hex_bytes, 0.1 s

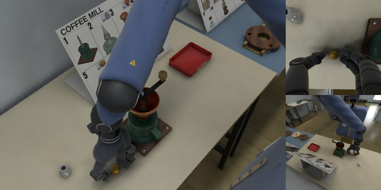R -83 850 424, 0 100 0, 70 0 71, 43, tips 0 -34 177, 15 31 178, -15 32 178. Camera 873, 0 77 64, 100 0 0

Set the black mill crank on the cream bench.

800800800800800800B89800800800800800800800800800
